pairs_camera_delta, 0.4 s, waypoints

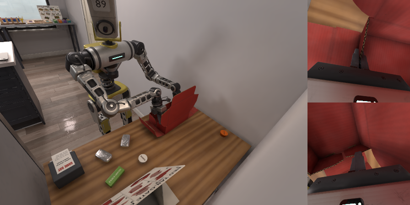R 48 131 951, 19 93 33, 63 14 -76, 0. L 221 78 1146, 26 93 24, -75 36 -55, 3. Base. Camera 1567, 8 -79 -61

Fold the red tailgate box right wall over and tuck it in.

R: position x=+1 y=+5 z=+1 rotation rx=+0.3 ry=+0.3 rz=-0.2 | L: position x=-2 y=+3 z=+2 rotation rx=+0.0 ry=+0.1 rz=+0.7 grip=+25 | base forward=+0 left=+0 turn_left=+0.0
